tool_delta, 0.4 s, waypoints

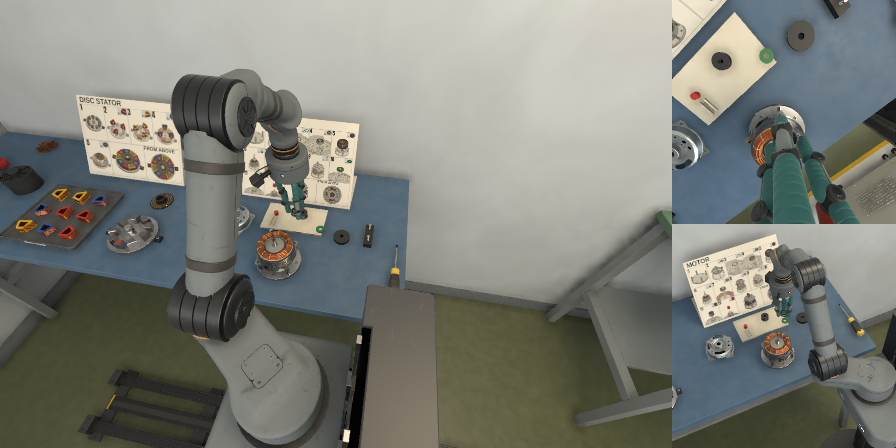R -114 622 588, 1 100 1, 99 -1 -16, 29. Base. Camera 815, 0 76 65, 100 0 0

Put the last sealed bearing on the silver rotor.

R453449493501499501485
